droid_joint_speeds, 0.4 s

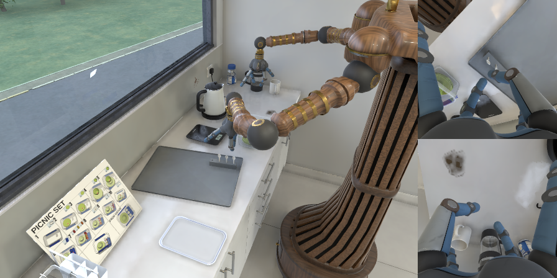R joints 66 77 -97 82 79 -81 49, 695 -538 168, -1 2 -100, 85 -53 -2, 53, tips 0 -37 179, 146 0 158, 0 36 179, -146 0 157. L joints 57 75 -107 113 71 -78 -19, 591 223 143, 1 -7 -100, -18 98 -7, 10, tips 0 15 179, 146 0 158, 0 -15 178, -146 0 158. Torso joints 503. Base. Camera 151 1445 1102, 35 -74 -57, -91 -42 -2

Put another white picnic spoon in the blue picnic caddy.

[0.00, 0.00, 0.00, 0.00, 0.00, 0.00, 0.00, 0.73, 0.000, 0.000, 0.000, 0.000, 0.000, 0.000, 0.000, 0.000, 0.000, 0.000, 0.000, 0.000, 0.05, -0.05, -0.08, -0.01, -0.07, 0.06, -0.09, 0.87, 0.000, 0.021, 0.001, 0.000, 0.000, 0.000, 0.000, -0.022, 0.002, 0.000, 0.000, 0.000, 0.000, 0.000, 0.000, 0.000]
